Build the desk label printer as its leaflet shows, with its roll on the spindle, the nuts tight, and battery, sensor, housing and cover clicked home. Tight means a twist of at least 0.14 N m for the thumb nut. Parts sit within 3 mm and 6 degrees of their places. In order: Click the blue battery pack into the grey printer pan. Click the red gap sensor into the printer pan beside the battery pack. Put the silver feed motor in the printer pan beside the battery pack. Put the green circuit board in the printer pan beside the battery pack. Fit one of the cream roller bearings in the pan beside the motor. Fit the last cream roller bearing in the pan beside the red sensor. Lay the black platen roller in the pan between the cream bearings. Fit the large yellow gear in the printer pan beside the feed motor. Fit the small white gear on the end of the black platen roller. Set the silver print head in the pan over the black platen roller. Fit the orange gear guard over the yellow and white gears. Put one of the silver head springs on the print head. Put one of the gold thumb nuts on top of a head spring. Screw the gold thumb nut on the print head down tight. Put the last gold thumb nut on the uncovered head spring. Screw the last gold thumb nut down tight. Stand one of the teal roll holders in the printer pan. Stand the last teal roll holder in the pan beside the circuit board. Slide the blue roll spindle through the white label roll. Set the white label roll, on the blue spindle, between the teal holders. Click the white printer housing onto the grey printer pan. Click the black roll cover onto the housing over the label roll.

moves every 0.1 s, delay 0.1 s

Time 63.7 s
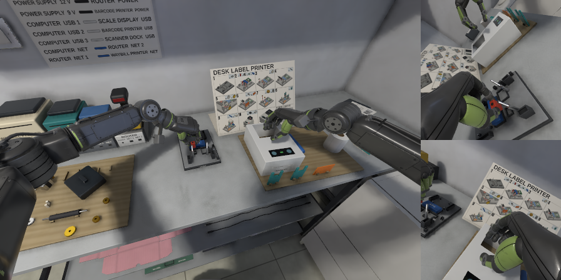C544 R554600368468593517468472591030t515524624i521569626m504569625r488570622l472572609e622569275 L484621371508598517404512476002t517465624i517440625m506455563r490457556l478458551e408567302 E500544

L499512499
L499506499
L500502499
hold
L499499499
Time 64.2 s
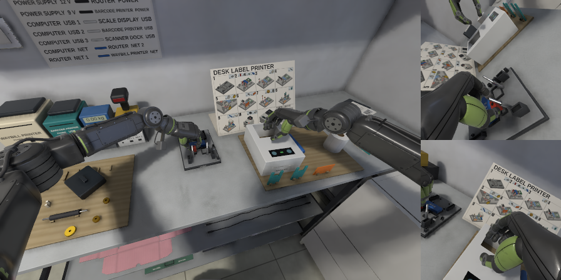C544 R554600368468593517468472591030t515524624i521569626m504569625r488570622l472572609e622569275 L484626371508598518404512477002t517465624i517440625m506455563r490457556l478458551e409570302 E500544

hold
hold
hold
L498499498
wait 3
L499500499500501500500
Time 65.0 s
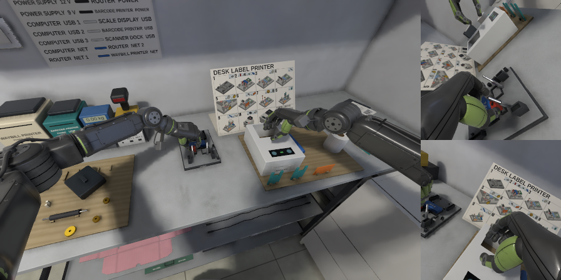C544 R554600368468593517468472591030t515524624i521569626m504569625r488570622l472572609e622569275 L484626371508598518404512477002t517465624i517440625m506455563r490457556l478458551e409570302 E500544

L499502499501502500500
L499503499
L498502499501501500500
L498500499500500501500e502496502
L499499499500499503500
